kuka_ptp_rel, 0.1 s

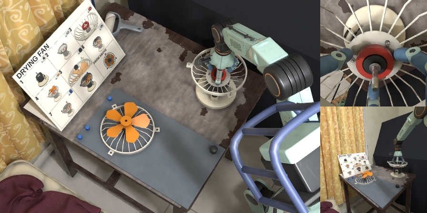R joints 22 20 94 5 56 35, 454 -189 141, 0 0 -100, 50 -87 0, 65, tips 0 -41 146, 35 20 147, -35 21 146. Torso joints 155. Base. Camera -31 670 1664, 32 -35 -88, -76 -65 -2

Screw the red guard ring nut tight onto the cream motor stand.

PTP_REL {A1 0.05, A2 0.12, A3 0.10, A4 0.06, A5 -0.22, A6 -2.60}
